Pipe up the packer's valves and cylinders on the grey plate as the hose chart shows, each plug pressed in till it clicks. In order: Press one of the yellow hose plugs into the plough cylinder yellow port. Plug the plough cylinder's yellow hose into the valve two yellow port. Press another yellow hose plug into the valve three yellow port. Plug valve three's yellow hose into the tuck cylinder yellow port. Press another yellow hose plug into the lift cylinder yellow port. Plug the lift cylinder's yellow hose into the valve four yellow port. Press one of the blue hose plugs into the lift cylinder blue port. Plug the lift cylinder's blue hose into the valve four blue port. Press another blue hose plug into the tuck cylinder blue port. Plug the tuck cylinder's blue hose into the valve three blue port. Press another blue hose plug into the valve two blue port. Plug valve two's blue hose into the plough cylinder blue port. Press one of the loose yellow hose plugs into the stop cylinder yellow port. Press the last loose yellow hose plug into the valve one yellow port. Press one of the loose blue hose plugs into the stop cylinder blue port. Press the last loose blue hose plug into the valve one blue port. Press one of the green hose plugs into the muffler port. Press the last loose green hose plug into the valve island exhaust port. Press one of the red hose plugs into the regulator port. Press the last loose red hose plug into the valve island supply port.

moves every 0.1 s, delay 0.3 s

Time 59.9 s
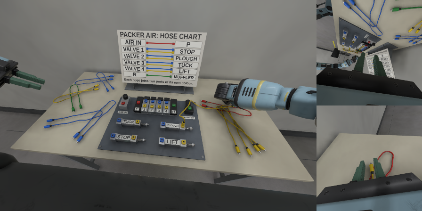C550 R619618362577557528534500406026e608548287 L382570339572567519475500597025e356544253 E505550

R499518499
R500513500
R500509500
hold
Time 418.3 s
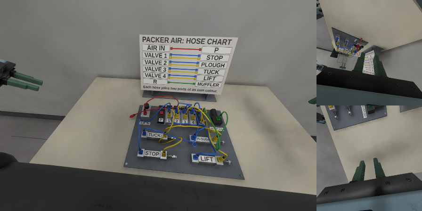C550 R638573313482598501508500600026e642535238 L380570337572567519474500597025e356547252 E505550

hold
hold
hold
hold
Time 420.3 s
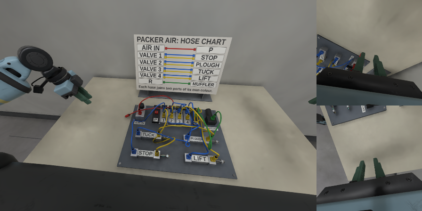C550 R638573313482598501508501600026e643535238 L423595339521598506469501595025e369556276 E505550

L541522502495499517500e546507538
L538521502496499513500e542499532
L533520502497499510500e537499525
L525519501498499506500e528504516
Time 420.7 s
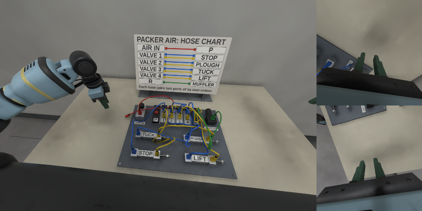C550 R638573313482598501508501600026e643535238 L437604340497600498467501594025e382560290 E505550

L518517501499500503500
L510515500500500501500
L504512500
L500507500
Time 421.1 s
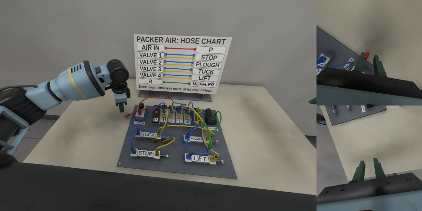C550 R638573313482598501508501600026e643534237 L452612341481598493465500594025e398561301 E505550

hold
hold
hold
L500504501
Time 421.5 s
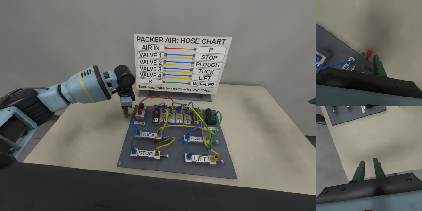C550 R638572313482598501508500600026e643534237 L454618341480598493465500594025e401563302 E505550

L500510501
L500518501
L501523501
L501519500
L500512499
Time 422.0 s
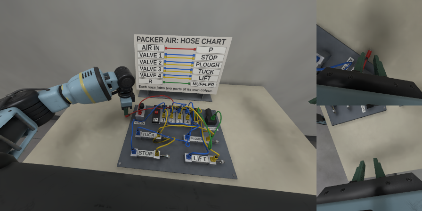C550 R638572313482598501508500600026e643534237 L454620341480598493465500594025e401564302 E505550

L500507500
L500505500
hold
hold
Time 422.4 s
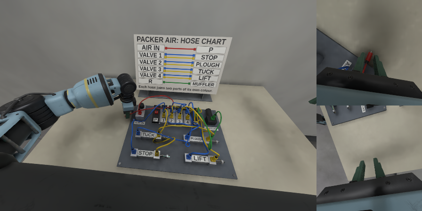C550 R638572313482598501508501600026e643534237 L454627341480598493465500594025e402568301 E505550

L500500500500500500474
hold
hold
hold
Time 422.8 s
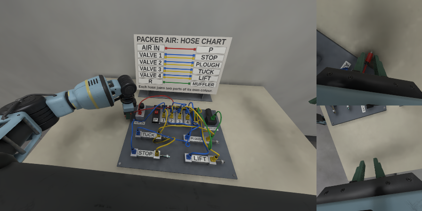C550 R638572313482598501508500600026e643534237 L454629341480598493466500594025e402568301 E505550

hold
hold
hold
hold
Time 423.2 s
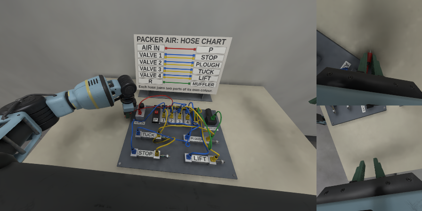C550 R638572313482598501508500600026e643534237 L454629341480598493466500594012e402568301 E505550

L500490500
L501480501500501500500
L503470503501503498500
L506465503501506495500
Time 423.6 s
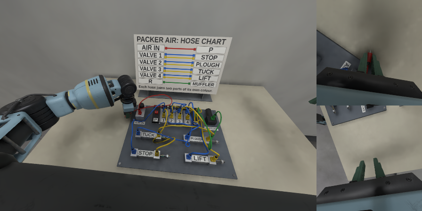C550 R638572313482598501508500600026e643534237 L454629341480598493466500594012e402568301 E505550

L508465504502510492500e491483500
L508469504502513489500
L508471504502515488500
L508474503501515488500
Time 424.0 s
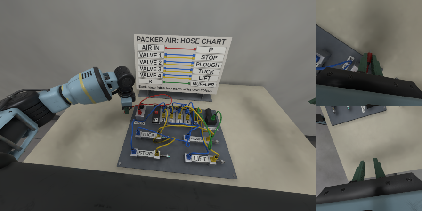C550 R638572313482598501508500600026e643534237 L456617342484599495470500596012e401564302 E505550

L508475503501515488500
L508477503500515488500
L510478504499515487500
L512479504498515487500
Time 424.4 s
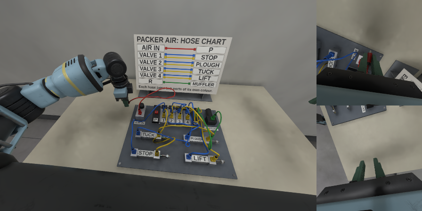C550 R638572313482598501508500600026e643534237 L460603344503600500494500600012e395558300 E505550

L513481505498514488500
L515483506497514488500
L518487507496515488500
L519490507496515489500
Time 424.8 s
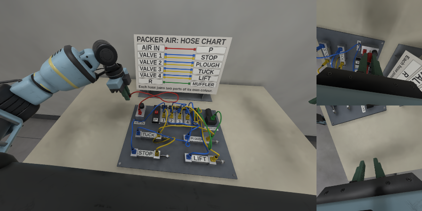C550 R638572313482598501508500600026e643534238 L464594345519598496515501599012e395557300 E505550

L520494508496514489500
L522496509495514489500
L522500509494515490500
L522502509494515490500
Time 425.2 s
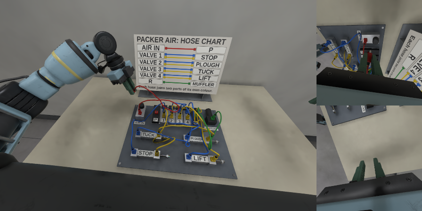C550 R638572313482598501508501600026e643534237 L472587349535592484539501592012e403558304 E505550

L521507508493514490500
L519513506492514491500
L517521498492515492500
L516527489493514492500
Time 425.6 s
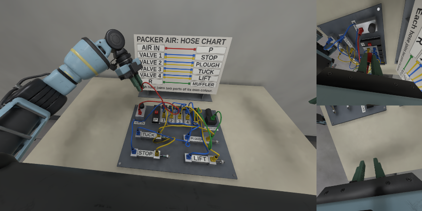C550 R638572313482598501508501600026e643534237 L481587352543584468557501582012e414558308 E505550

L516530483495509495500
L516529481498504498500e502518495
L515526481e495517495
L512521484
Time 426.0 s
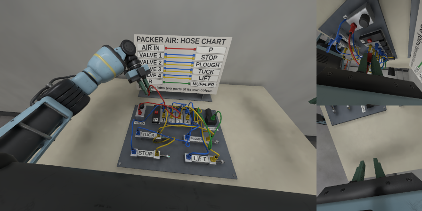C550 R638573313482598501508501600026e643534237 L490597350545572448575502566012e431563310 E505550

L510517488
L507511491
L505508493
L503505496
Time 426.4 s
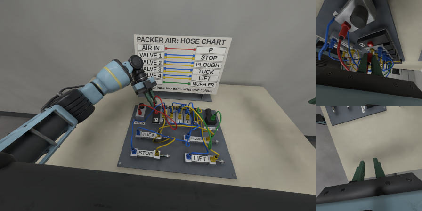C550 R638573313482598501508500600026e643535238 L495607344544572446576502565012e429569308 E505550

L502502498499500500500
L501501499
hold
hold
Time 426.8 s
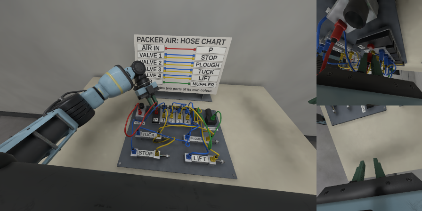C550 R638573313482598501508500600026e643535238 L498611341544572446576501565012e429572307 E505550

hold
hold
hold
hold
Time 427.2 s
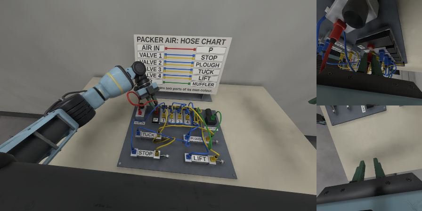C550 R638573313482598501508500600026e643535238 L498612340544571446576502565012e429572307 E505550

hold
hold
hold
hold
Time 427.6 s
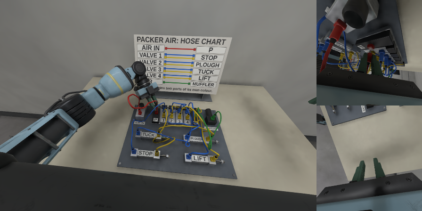C550 R638573313482598501508500600026e643535238 L498612340544571446576502565012e429572307 E505550

hold
hold
hold
hold
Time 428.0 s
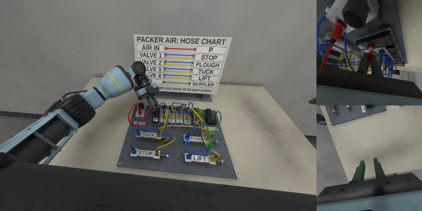C550 R638573313482598501508500600026e643535238 L498612340544571446576502565012e429572307 E505550

hold
hold
hold
hold
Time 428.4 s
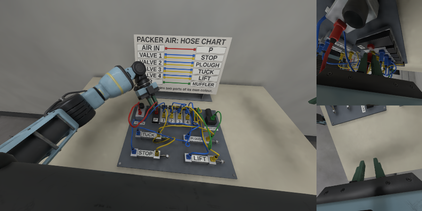C550 R638573313482598501508500600026e643535238 L498612340544571446576502565012e429572307 E505550

hold
hold
hold
L499501500500500498500
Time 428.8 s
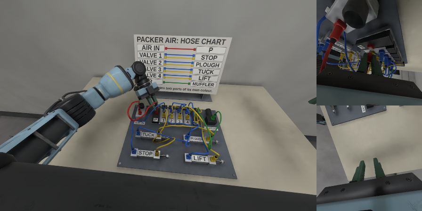C550 R638573313482598501508500600026e643535238 L498612340544571446576502565012e429572307 E505550

L499503500499500497500
L499505500
L500507500
L501508500
L500511500
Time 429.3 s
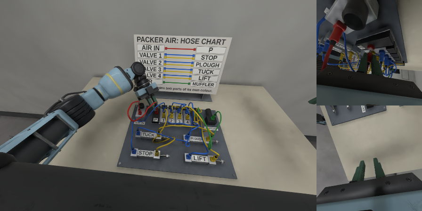C550 R638573313482598501508500600026e643535238 L498612340546570445576500565012e429573307 E505550

L499513500
L499515500
hold
hold
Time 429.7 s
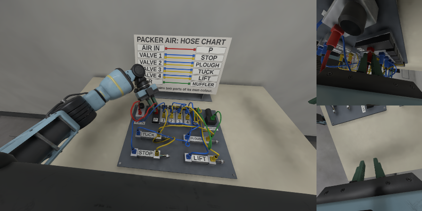C550 R638573314482598501508500600026e643535238 L498614341547569445576500564012e430574307 E505550

L500508500
L500504500
L500502500
L500500500
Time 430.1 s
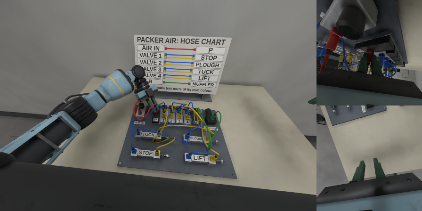C550 R638573314482598501508500600026e643535238 L498615341547568444576500564012e430575307 E505550

hold
hold
hold
L500501500500500500516
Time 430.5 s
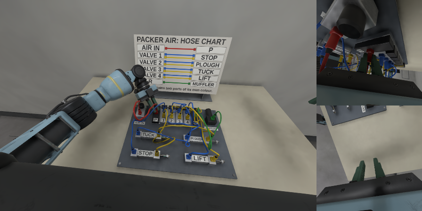C550 R638573313482598501508501600026e643535238 L498615340546569445576501565012e430575306 E505550

L500502500
hold
hold
L499499501
L496493505
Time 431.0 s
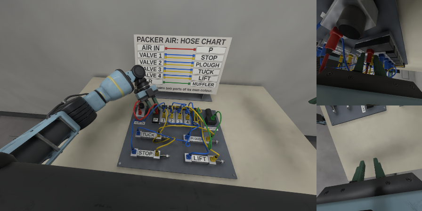C550 R638573313482598501508500600026e643535238 L498616340546569445576500565028e430575306 E505550

L492486510
L487479515
L483473519
L482468522
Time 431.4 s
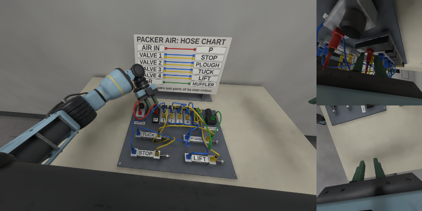C550 R638573313482598501508500600026e643535238 L496613342546569445576500565028e430573307 E505550

L483465521
L487464516
L491466511500500500497
L494472507
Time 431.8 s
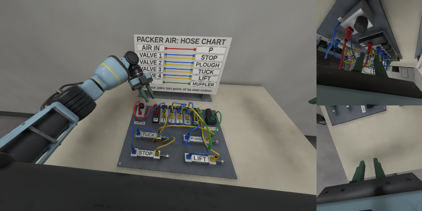C550 R638573313482598501508500600026e643535238 L488599351546569445576500565028e433562310 E505550

L497478504
L498484502
L499489502
L499495501
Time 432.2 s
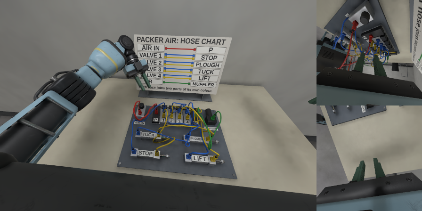C550 R638573313482598501508500600026e643535238 L485588355547569445576500565025e435555312 E505550

hold
hold
L500500500
hold
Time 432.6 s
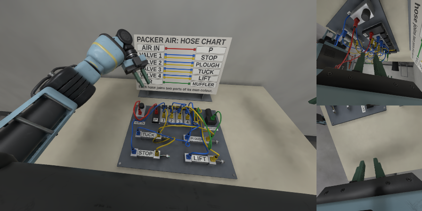C550 R638573313482598501508500600026e643535238 L485583355546569445576500565025e436552312 E505550

L499500500
L497500499e492499500 B501498500
L495500498e488500500 B502495500
L493500498e488503499 B503493500
L493500498 B504492500
L490500497 B504490500
